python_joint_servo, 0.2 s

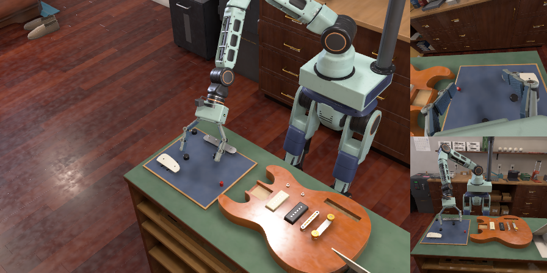R joints 71 57 49 116 -30 -6 147, 595 -165 943, 71 22 -67, 28 -96 -1, 121. Torso joints 429. Base. Camera 1391 715 2097, -51 -54 -67, -68 73 -7
arm.servo_j([1.239, 0.998, 0.847, 2.016, -0.532, -0.111, 2.560])
arm.gripper.move(0.121)
torso.move(0.429)
base.move(0.000, 0.000, 0.000)

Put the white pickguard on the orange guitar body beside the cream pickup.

arm.servo_j([1.211, 0.985, 0.760, 2.023, -0.488, -0.267, 2.611])
